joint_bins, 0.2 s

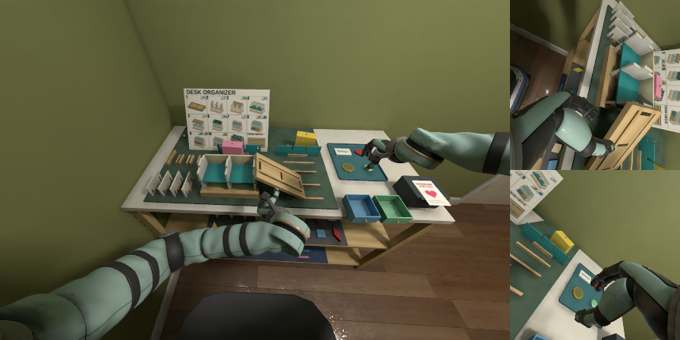R joints 100 87 -111 114 -148 50 -107, 535 -350 1022, 17 0 -99, 97 -17 17, 45, tips 13 10 105, 18 68 106, 3 68 105. L joints 45 5 -64 107 46 -148 -84, 435 -36 955, 96 -22 -18, 2 -57 82, 45, tips 13 -11 105, 17 -68 105, 3 -68 105. Torso joints 285. Base. Camera 119 1 1412, 68 3 -74, 4 -100 0

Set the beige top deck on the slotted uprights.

128 128 128 128 128 128 128 143 128 128 128 128 128 128 128 128 128 132 130 125 123 127 136 127 141 128 128 128 129 128 128 128 128 128 128 128 128 128
